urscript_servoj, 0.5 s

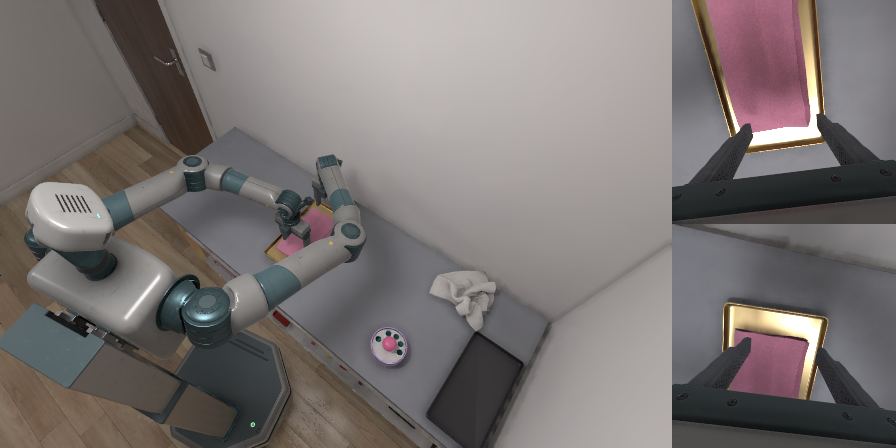R joints 72 28 -79 70 -105 86 52, 727 -224 96, 0 1 -100, -21 -98 -1, 101. L joints 76 -7 -94 81 -104 86 77, 522 -179 100, 0 0 -100, -21 -98 0, 101. Torso joints 784. Base. Camera -54 -627 1283, 51 24 -83, 41 -91 -1
servoj([1.2616, 0.4971, -1.3790, 1.2169, -1.8382, 1.5091, 0.9091]) # right
rq_move(53) # right
servoj([1.3226, -0.1189, -1.6372, 1.4155, -1.8142, 1.4996, 1.3362]) # left
rq_move(55) # left
set_torso([0.784])
set_base([0.000, 0.000, 0.0000])

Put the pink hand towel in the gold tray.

servoj([1.2596, 0.4930, -1.3797, 1.2106, -1.8387, 1.5080, 0.9071]) # right
rq_move(47) # right
servoj([1.3338, -0.0847, -1.6244, 1.4504, -1.8044, 1.5128, 1.3809]) # left
rq_move(65) # left
set_base([0.000, 0.000, 0.0003])
